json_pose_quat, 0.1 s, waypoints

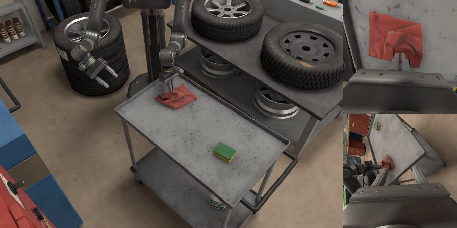R 641 -141 948, 30 73 -62, 26 -68 -68, 70. L 587 173 850, 11 10 -99, 72 -69 1, 6. Camera 1772 280 2001, -65 -6 -76, -6 100 -3
{"right": {"position": [0.641, -0.141, 0.948], "rotation": [0.394, -0.897, -0.062, -0.192], "gripper": 0.070}, "left": {"position": [0.587, 0.173, 0.850], "rotation": [0.023, -0.916, -0.394, -0.068], "gripper": 0.006}}

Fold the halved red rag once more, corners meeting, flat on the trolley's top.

{"right": {"position": [0.641, -0.140, 0.948], "rotation": [0.393, -0.897, -0.064, -0.191]}, "left": {"position": [0.588, 0.173, 0.840], "rotation": [0.013, -0.914, -0.398, -0.072], "gripper": 0.008}}
